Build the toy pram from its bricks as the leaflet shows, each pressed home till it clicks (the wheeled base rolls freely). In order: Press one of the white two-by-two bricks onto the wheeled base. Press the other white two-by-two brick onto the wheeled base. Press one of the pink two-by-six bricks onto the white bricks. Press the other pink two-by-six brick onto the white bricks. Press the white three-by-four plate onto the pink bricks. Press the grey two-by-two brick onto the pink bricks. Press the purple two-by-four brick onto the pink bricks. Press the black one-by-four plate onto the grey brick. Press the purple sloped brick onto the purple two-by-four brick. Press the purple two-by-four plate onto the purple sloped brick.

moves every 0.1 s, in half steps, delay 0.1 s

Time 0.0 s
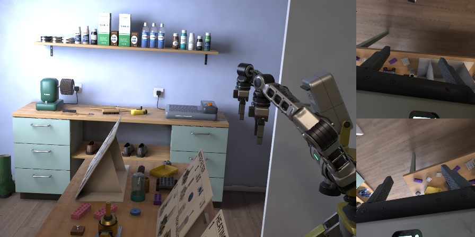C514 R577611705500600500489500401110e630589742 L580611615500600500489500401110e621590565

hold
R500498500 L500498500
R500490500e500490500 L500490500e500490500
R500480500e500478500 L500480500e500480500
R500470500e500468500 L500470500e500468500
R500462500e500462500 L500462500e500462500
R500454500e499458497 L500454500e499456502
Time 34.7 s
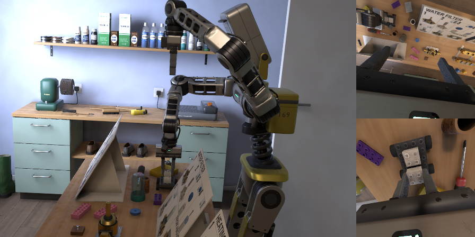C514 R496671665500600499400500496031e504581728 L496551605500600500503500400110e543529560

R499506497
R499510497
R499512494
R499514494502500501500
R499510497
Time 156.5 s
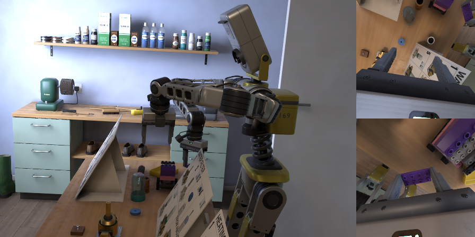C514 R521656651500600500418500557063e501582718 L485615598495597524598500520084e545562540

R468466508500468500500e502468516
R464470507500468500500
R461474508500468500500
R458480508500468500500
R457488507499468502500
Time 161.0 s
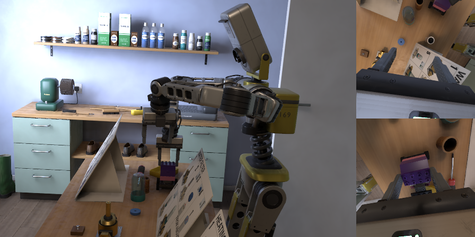C514 R496657655500600499400500496063e502581724 L486615598495597524598500520084e545562540

R501510503
R501508503
R501504503
R501500503501500498521
hold
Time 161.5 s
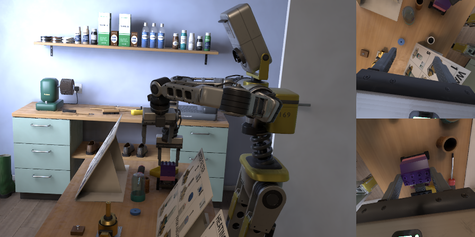C514 R496657655500600499400500496063e502581724 L486615598495597524598500520084e545562540

hold
hold
hold
hold
R500482500 Le499508502
R502462501500500500505
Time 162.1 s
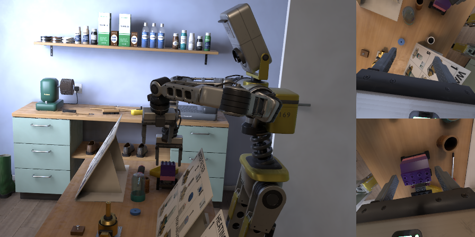C514 R496657655501600499400501496084e502581724 L485615598495597524598500520084e545562540

R502444501
R501434498500500500508
R505430496500500500500
R509430494500500500509
R510428492
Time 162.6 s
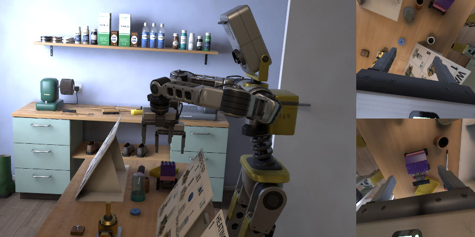C514 R497641655500600499400500496106e502574726 L485615598495597524598500520084e545563540

R511428491500500500504
R514438493
R515450496
R512464496
R508476498
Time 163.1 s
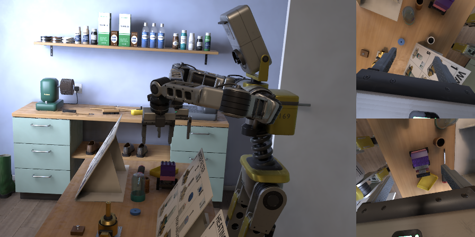C514 R500625653500600499400500496110e503566725 L485615598495597524598500520084e545563540

R506490499
hold
hold
hold
hold
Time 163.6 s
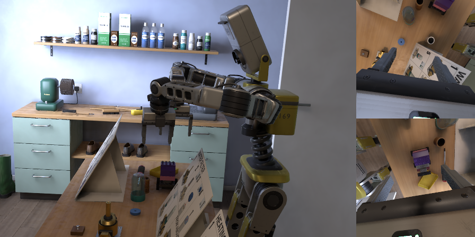C514 R501622653500600499400500496110e503564725 L485615598495597524598500520084e545563540

hold
hold
hold
hold
hold
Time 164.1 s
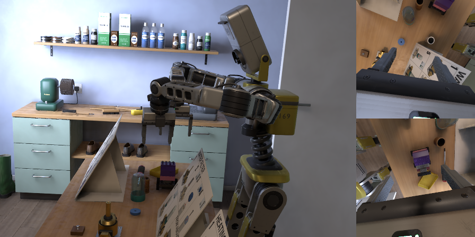C514 R501623653500600499400500496110e503564725 L485615598495597524598500520084e545563540

done
